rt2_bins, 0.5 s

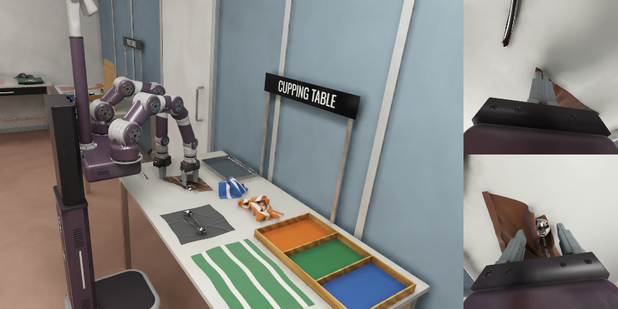R 451 2 45, 0 0 -100, -99 -16 0, 64. L 369 190 13, 0 0 -100, 94 33 0, 2. Base. Camera -324 -1560 885, 52 78 -36, 84 -53 6

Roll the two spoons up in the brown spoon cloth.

0 127 133 128 145 132 130 128 128 128 128 128 128 128 255 128 128 128
